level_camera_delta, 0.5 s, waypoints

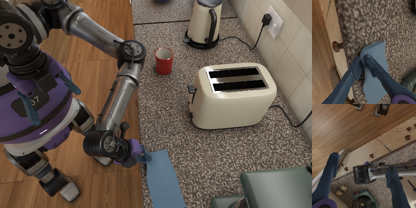R -246 406 300, 0 100 0, 64 0 77, 100. L -45 691 279, 53 84 15, 80 -55 24, 2. Camera 713, -1 81 59, 100 1 0

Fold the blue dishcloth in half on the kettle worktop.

R500500500 L496498499506500481498
